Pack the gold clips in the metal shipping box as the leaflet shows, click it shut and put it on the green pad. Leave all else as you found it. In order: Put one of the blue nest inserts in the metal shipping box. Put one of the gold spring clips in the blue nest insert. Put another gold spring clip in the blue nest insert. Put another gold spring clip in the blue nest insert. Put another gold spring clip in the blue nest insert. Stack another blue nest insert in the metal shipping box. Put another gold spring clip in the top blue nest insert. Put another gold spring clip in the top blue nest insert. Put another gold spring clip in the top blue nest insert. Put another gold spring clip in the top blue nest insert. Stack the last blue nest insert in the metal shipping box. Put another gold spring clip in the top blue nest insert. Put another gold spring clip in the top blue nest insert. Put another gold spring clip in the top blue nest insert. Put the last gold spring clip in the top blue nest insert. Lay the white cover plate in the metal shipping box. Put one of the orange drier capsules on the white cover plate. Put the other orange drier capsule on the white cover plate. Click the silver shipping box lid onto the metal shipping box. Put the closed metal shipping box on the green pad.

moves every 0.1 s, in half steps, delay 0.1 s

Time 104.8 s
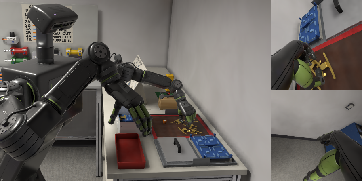C519 R499598456500600500591500459096t515488623i521606624m504606625r487607622l472604602e434591417 L576680632515599504458503590014t518474606i518432608m507457574r490460566l478461560e490614648

L497532496500500504500
L498524499
L498512499
hold
hold
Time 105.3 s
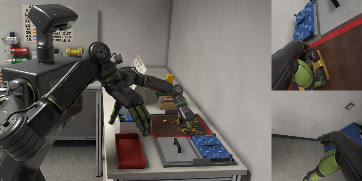C519 R499598456500600500591500459096t515488623i521606624m504606625r487607622l472604602e434591417 L576688632513599503457502590014t518474606i518432608m507457574r490460566l478461560e492618646

hold
hold
L497498501
Lt500495500i500506500
hold
hold
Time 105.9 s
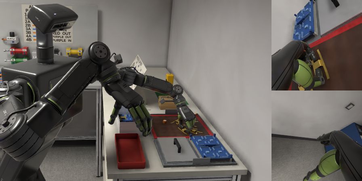C519 R499598456500600500591500459096t515488623i521606624m504606625r487607622l472604602e434591417 L576688632513599503457502590008t518470607i518437608m507457574r490460566l478461560e492618645

Lt500498500i501506500
Li501506500
Li500501499
Lt500500499i500501498m500500499r500500499l500500499
Li500501498m500500497r500500497l501500498
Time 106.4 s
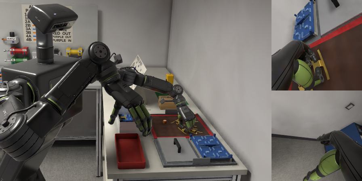C519 R499598456500600500591500459096t515488623i521606624m504606625r487607622l472604602e434591417 L576687632513599503457502590006t518469606i518440608m507457573r490460566l478461559e492618646

Lt500498499i500504499l501500497
Lm500500497r500500497
L496494498m500500497r500499498l500499498
L496492498r500499498
L497490501l500499499
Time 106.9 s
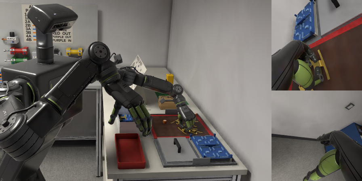C519 R499598456500600500591500459096t515488623i521606624m504606625r487607622l472604602e434591417 L576687632513599503457502590004t518468606i518441608m507457569r490459562l479460556e491617646

L498478499l500500499
L496462500501498503500
L479450505502480513500t500498499i500503499r500500499
L460446511503458524500
L444456516504440531500
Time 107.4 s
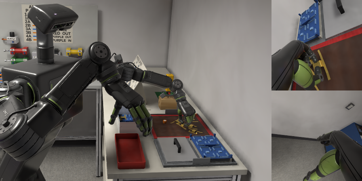C519 R499598456500600500591500459096t515488623i521606624m504606625r487607622l472604602e434591417 L572677634502600506444496583003t518467606i518442608m507457569r490459561l478460555e487609652

L434470517506426532500
L430476517508420531500
L429478519508418527500
L431478520509416521500
L431478520509414516500e459442514
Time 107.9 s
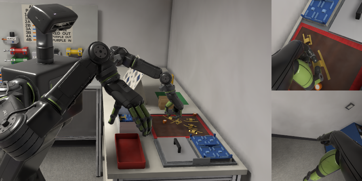C519 R499598456500600500591500459096t515488623i521606624m504606625r487607622l472604602e434591417 L552671639472596503407472523002t518467606i518442608m507457569r490459561l478460555e474590660

L430476522511414510500e461444509
L428476521512414507500e463446505
L424478519513414500500e466446500
L424478519516414495500e467450498
L424482519517414489500e471456496
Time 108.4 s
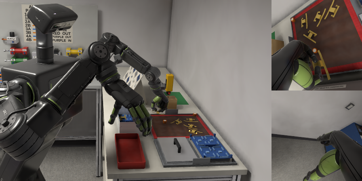C519 R499598456500600500591500459096t515488623i521606624m504606625r487607622l472604602e434591417 L532665644472596490421472445002t518467606i518442608m507457569r490459561l478460555e463574661

L424482519518416483500e472466497
L423486518520418479500
L424488516520420475500
L422492515521422468500
L425498517523426465500
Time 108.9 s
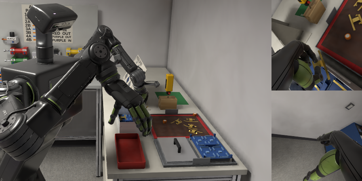C519 R499598456500600500591500459096t515488623i521606624m504606625r487607622l472604602e434591417 L510662650505600501487501401002t518467606i518442608m507457569r490459561l478460555e457567660

L441520518521440468500
L460542520516456474500
L483552520508474484500
L501550516503490495500
L503540508
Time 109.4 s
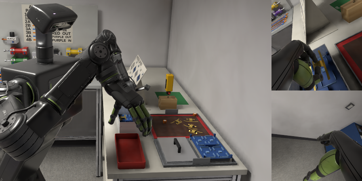C519 R499598456500600500591500459096t515488623i521606624m504606625r487607622l472604602e434591417 L505673655519597514516511402002t518467606i518442608m507457569r490459561l478460555e464575661

L499528502
L496512498
hold
hold
hold
L496506503502496501500e498518504
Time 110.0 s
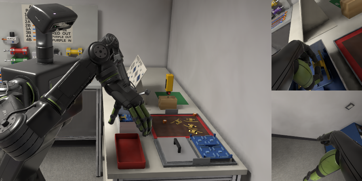C519 R499598456500600500591500459096t515488623i521606624m504606625r487607622l472604602e434591417 L505677655519597514516511402002t518467606i518442608m507457569r490459561l478460555e466578661

L494514503502494501500e494530508
L496512500e494524506
L494506499e496514503
L494502499500500504500
L495500497499498511500
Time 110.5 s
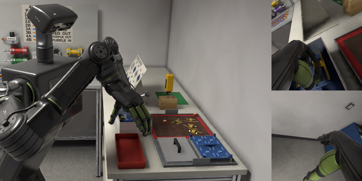C519 R499598456500600500591500459096t515488623i521606624m504606625r487607622l472604602e434591417 L504680656517597515518512402002t518467606i518442608m507457569r490459561l478460555e465583663

L499500497497498519500
L501502498495498522500
L502506496492498516500t500500499i500501499m500500501r500500501l501500501
L503510495487498507500t500502500i500496499m500500502r500500502l501501502
L505506491490488502500t500505502i499493500m499500505l501502503
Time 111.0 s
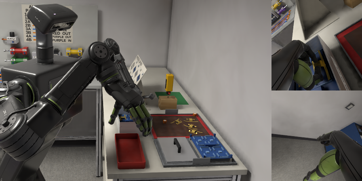C519 R499598456500600500591500459096t515488623i521606624m504606625r487607622l472604602e434591417 L504682655502600508518508402003t517467605i518441608m507457569r490459562l479460556e466585662

L503502490498480499500i499493500m499500505r500500502l500501503
L504500493501486498500t500503500i499494500m500500502r500500502
L499498497500496500500m500500501
L496496503t500501499i500499500r500500502l500499501
L497496505i500501500
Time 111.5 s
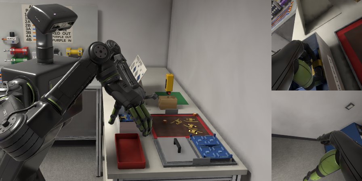C519 R499598456500600500591500459096t515488623i521606624m504606625r487607622l472604602e434591417 L505682654502600507528506404011t517472606i517433608m506457573r490459564l479461559e468587662

hold
hold
L497498501
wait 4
L495498502
hold
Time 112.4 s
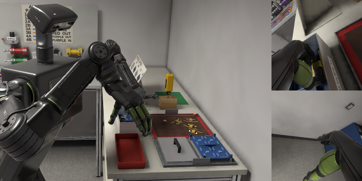C519 R499598456500600500591500459096t515488623i521606624m504606625r487607622l472604602e434591417 L505682655502600507527507404011t518472606i517435608m506457574r490459565l479461559e467586662

hold
hold
L496482500
L495460497
L491430491
L488410485496506498500
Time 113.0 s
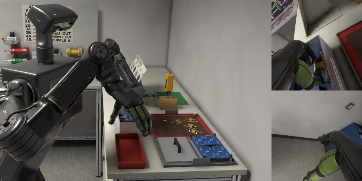C519 R499598456500600500591500459096t515488623i521606624m504606625r487607622l472604602e434591417 L504674654502600507528507404011t518472606i517434608m506457574r490459565l479461559e463582663

L492414485487532502500
L499430488478560507500
L506452492475576509500e410446495
L509466496476584508500e416454487
L510472494483588502500e423458484
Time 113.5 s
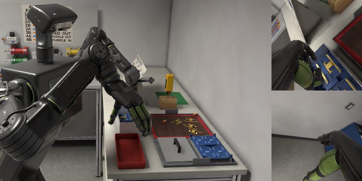C519 R499598456500600500591500459096t515488623i521606624m504606625r487607622l472604602e434591417 L504658651496600491481491402011t518472606i517434608m506457574r490459565l479461559e442567662

L510472494489590499500
L509474491497588494500
L507474490501588489500
L506474489506584485500
L505476491509576482500
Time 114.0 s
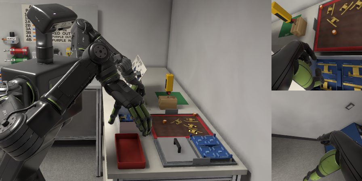C519 R499598456500600500591500459096t515488623i521606624m504606625r487607622l472604602e434591417 L507651649493600494411491456011t518472606i517434608m506457574r490459565l479461559e427557656

L501482494507556486500
L500488496506532489500
L499494497503514495500
hold
hold
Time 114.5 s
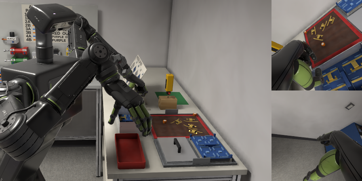C519 R499598456500600500591500459096t515488623i521606624m504606625r487607622l472604602e434591417 L508648648500600500401500483011t518472606i517434608m506457574r490459565l479461559e425553652

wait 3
L499498497
hold
L499498497
hold
hold
L498498499
Lt500502504i499496506
Lt500512514i497484515
Lt500526518i497470517
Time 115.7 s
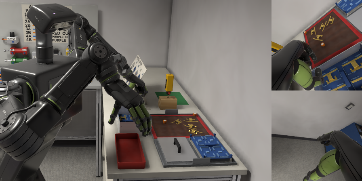C519 R499598456500600500591500459096t515488623i521606624m504606625r487607622l472604602e434591417 L508649648500600500401500483017t518475611i516429615m506457574r490459565l479461559e425553653

Lt499534513i499466509
Lt500528504
Lt498515499
Lt498506498
hold
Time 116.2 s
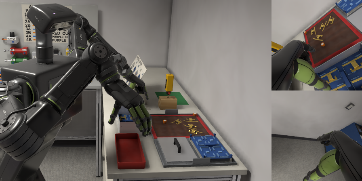C519 R499598456500600500591500459096t515488623i521606624m504606625r487607622l472604602e434591417 L508649648500600500401500483070t516512623i515395624m506457574r490459565l479461559e425553653

L503498495
L532504474
L567510450500502500500t500496501i500501500
L598514430t500491503i500505502e589578549
L614518418t500494501i500504501
L619518411501502498500t500488503i500509502m500500499l500500499
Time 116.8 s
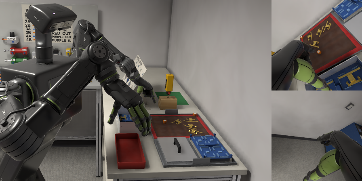C519 R499598456500600500591500459096t515488623i521606624m504606625r487607622l472604602e434591417 L525651636500600499401500484064t515507624i515400625m506457574r490459565l479461559e444569662

L617518412t500498500i500502500m500500501l500501500
L615520411t500495501i500506501m500499500
L614520409t500487502i500515502m500500497r500500497l500500498
L614518409501502498500t500502499i500501499m500499500r500501501l501500500
L615518411t500505498m500500501
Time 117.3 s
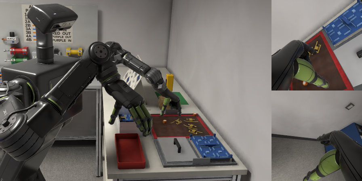C519 R499598456500600500591500459096t515488623i521606624m504606625r487607622l472604602e434591417 L558658612499600499401499485045t515495627i515413628m506456572r490459564l478461558e480597657

L613518415501502498500l500500502e606588416
L612518417t500497498i500500499e596568404
L612520417502502496500t500498499i500504500e590554389
L602528423t500497500
L572538445t500496500i500505500
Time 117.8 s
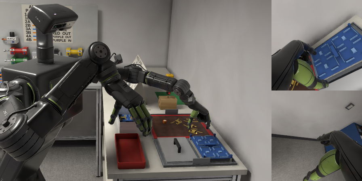C519 R499598456500600500591500459096t515488623i521606624m504606625r487607622l472604602e434590417 L593665586499600499401499487050t515499624i515410625m506456574r490460566l478461560e506616630

L537542472502502496500t501487500i501512500m500500498r500499498l501499498
L513524493t500496500i500503500m501500500r500499499l501500500
L501506503t500501500i500496500m500500501
L498498504m500500501r500500501
hold
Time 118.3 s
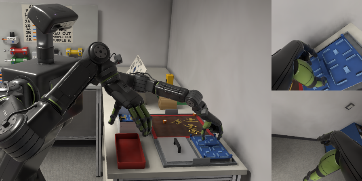C519 R499598456500600500591500459096t515488623i521606624m504606625r487607622l472604602e434590417 L598671583500600500401500487044t515493625i515413626m506456574r490459565l479461560e509619623

Li500499500
Lt500501500
L496508498t500497500i500503500
L494526499500500500500t500491500i500509500m500500498r500500498l500500498
L494536499t500497500i500503500m500501500r499500500l500500499
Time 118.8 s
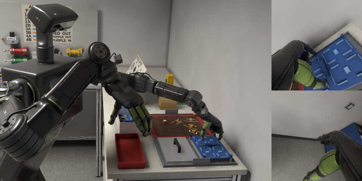C519 R499598456500600500591500459096t515488623i521606624m504606625r487607622l472604602e434590417 L598674582500600500401500487042t515493625i515414626m506456574r491460566l479461560e509620623

L496534500t500501500i500499500m500500501l499500500
L497522501m500500501r500500501l500500501
L497510501
hold
hold
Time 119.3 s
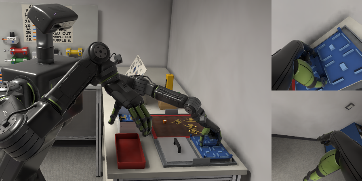C519 R499598456500600500591500459096t515488623i521606624m504606625r487607622l472604602e434590417 L598679583500600500401500487043t515493625i515414626m506456574r490460566l479461560e509622622

Lt500489500i500511500
hold
Lt500489500i500511500
Lt500496499i500503499
Lt500491499i501509499m500500497r500500498l500500498
Lt501485498i502515498r500500497l501500497
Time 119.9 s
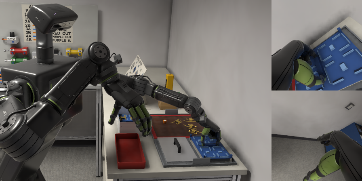C519 R499598456500600500591500459096t515488623i521606624m504606625r487607622l472604602e434590417 L598679583500600500401500487031t515485624i515422625m506456573r490460565l479461559e509622622

Lt501484498i502516498m500500497
L496492500t501482497i502518497m500500497r500500497l501499497
L494478499t501481497m500500497r500500497
L481458510m500500497l500500498
L456444527m500500497r500500497l500500498
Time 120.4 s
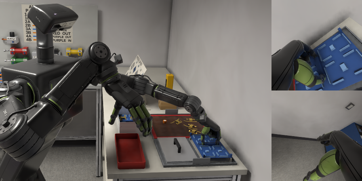C519 R499599456500600500591500459096t515488623i521606624m504606625r487607622l472604602e434590417 L596675583500600500401500487029t515484624i516423625m506456569r491460561l479460555e508621625

L426446547499498502500e460464581
L398458561m500500497r499500497l500499498e442456596
L382472569e424450600
L379474570498500504500m500500497r500499498l500499498e418438590
L382474569e415418579
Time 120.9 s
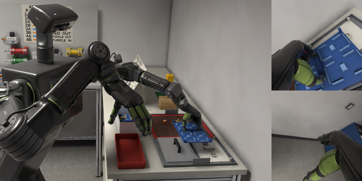C519 R499598456500600500591500459096t515488623i521606624m504606625r487607622l472604602e434590417 L570665600500600499401500486029t515484624i516423625m506456565r490460558l479459552e490607650

L382474569500498504500
L380474568m500499499r499499499l500499499
L380474568498500504500
L381472571498500504500
L381474571498498504500t502482497r500498499
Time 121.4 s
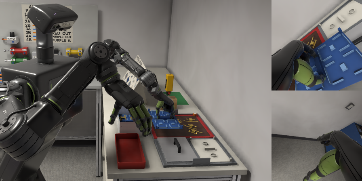C519 R499598456500600500591500459096t515488623i521606624m504606625r487607622l472604602e434591417 L538659618498600499401498486030t515484624i516423625m506455563r490458556l478458551e461579663

L379476570
L379478570498500504500
L386486566498500504500
L397494563498498504500
L420508553499498506500
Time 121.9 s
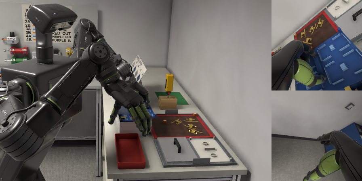C519 R499598456500600500591500459096t515488623i521606624m504606625r487607622l472604602e434591417 L507655637496600497401495484030t516484624i515423625m506455563r490457556l478458551e430557656

L451524537498500508500
L479524523
L494512511
hold
hold
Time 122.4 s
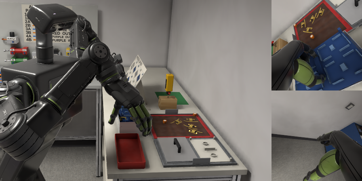C519 R499598456500600500591500459096t515488623i521606624m504606625r487607622l472604602e434591417 L500660643492600496402492485030t516484624i515423625m506455563r490457556l478458551e428556655

hold
L496496498499500502500
L497496496
L499498486
L496500478497498501500
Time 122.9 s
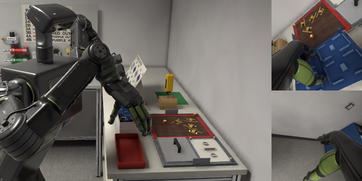C519 R499598456500600500591500459096t515488623i521606624m504606625r487607622l472604602e434591417 L500660640491600495402491484030t516484624i516423625m506455563r490457556l478458551e428555655

L495504484
L498508495
L499510497
L499508502
L499506506
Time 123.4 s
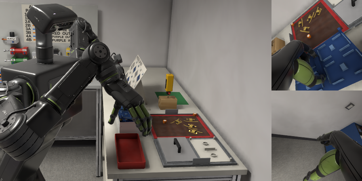C519 R499598456500600500591500459096t515488623i521606624m504606625r487607622l472604602e434591417 L499662639491599495402490484030t516484624i515423625m506455563r490457556l478458551e428559657

L502504510
L503504506
L504506502
L502508501
L498514499501500498500
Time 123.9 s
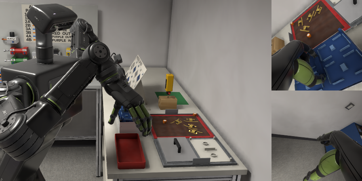C519 R499598456500600500591500459096t515488623i521606624m504606625r487607622l472604602e434591417 L500665641491599495402490484030t516484625i516423625m506455563r490457556l478458551e429561658

L493520496505500491500
L491522495508500484500
L494514494507500488500
hold
hold
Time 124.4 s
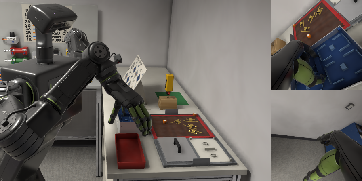C519 R499598456500600500591500459096t515488623i521606624m504606625r487607622l472604602e434591417 L500669640499600499401499484030t516484625i516423625m506455563r490457556l478458551e421573661

hold
hold
hold
L496510498
L496520498
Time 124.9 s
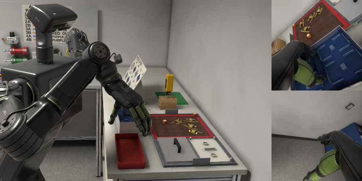C519 R499598456500600500591500459096t515488623i521606624m504606625r487607622l472604602e434591417 L500671640499600499401499484030t516484625i516423625m506455563r490457556l478458551e421574661

L496520498
L496514498t501486498i501513498
Lt500495500i500505500
Lt500501500i500499500
Lt500503500i500497500
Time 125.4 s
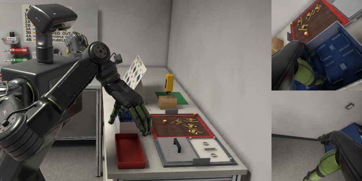C519 R499598456500600500591500459096t515488623i521606624m504606625r487607622l472604602e434591417 L499674640499600499401499484031t515485625i515421626m506455563r490457556l478458551e421578662

Lt500505500i500495500
Lt500508500i500493500m500501505r500502504l500502504
Lt500505500i500495500m500502507l500501503
Li500498500m500502508r500502507l501502506
L500496500m500500506r500500504
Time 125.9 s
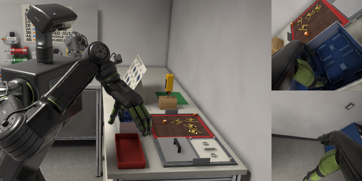C519 R499598456500600500591500459096t515488623i521606624m504606625r487607622l472604602e434591417 L499674640499600499401499484041t515492625i515414626m506457569r490459560l478460554e421578662

L500480500m500499504r500500504l500500503
L501458498m500499503r500500502l500500502
L503438499r500500502l500500502
L509430500r500500502
L519444499
